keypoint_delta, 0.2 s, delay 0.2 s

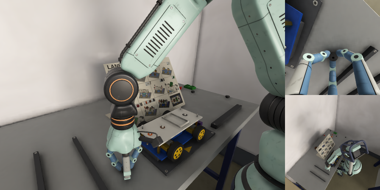R -50 346 303, 0 100 0, -74 0 -67, 18, tips 0 -16 146, 16 9 146, -15 9 146. Base. Camera 360, 0 37 93, 100 0 0

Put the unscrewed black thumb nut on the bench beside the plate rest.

R500500500504499503497499497t500498500i502501500m498501500
